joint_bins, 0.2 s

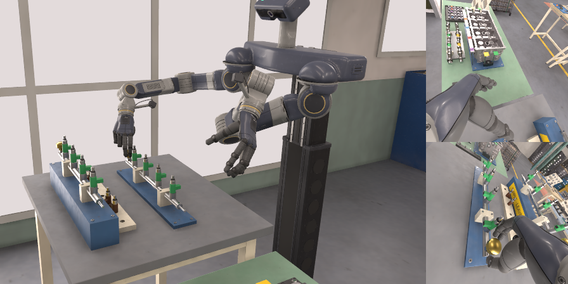R joints 71 78 -91 77 111 -67 -63, 497 -329 97, 0 1 -100, 46 89 1, 43, tips 15 18 125, 23 76 125, 7 75 125, -10 41 66, -22 39 60. L joints -46 67 56 124 -62 -97 49, 476 268 272, 66 -31 -68, -6 -93 36, 96, tips 15 12 123, 21 -106 124, 4 -106 125, -13 -107 122, -28 -104 102. Torso joints 639. Base. Camera 1065 1146 647, -52 -80 -31, -85 53 4

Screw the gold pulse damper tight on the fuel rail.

127 129 128 127 128 128 129 114 128 128 128 128 128 128 128 128 128 128 128 128 128 128 128 128 128 128 127 128 128 128 255 128 128 128 128 128 128 128 128 128 128 128 128 128 128 128 128 128 128 128
